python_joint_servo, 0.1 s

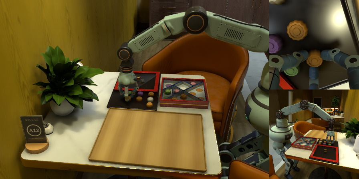R joints -5 57 58 -1 56 -36, 628 63 774, 0 0 -100, 74 67 0, 26, tips 0 -20 147, 19 11 146, -18 10 147. Torso joints 230. Base. Camera 216 1231 1538, 26 -82 -50, -96 -29 -2
arm.servo_j([-0.095, 0.992, 1.004, -0.018, 0.977, -0.632])
arm.gripper.move(0.026)
arm.move_thumb(0.000, -0.020, 0.147)
arm.move_index(0.019, 0.011, 0.146)
arm.move_middle(-0.018, 0.010, 0.147)
torso.move(0.230)
base.move(0.000, 0.000, 0.000)

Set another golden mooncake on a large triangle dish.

arm.servo_j([-0.095, 0.985, 1.006, -0.018, 0.982, -0.632])
arm.gripper.move(0.011)
arm.move_thumb(0.000, -0.014, 0.144)
arm.move_index(0.012, 0.007, 0.143)
arm.move_middle(-0.011, 0.006, 0.144)
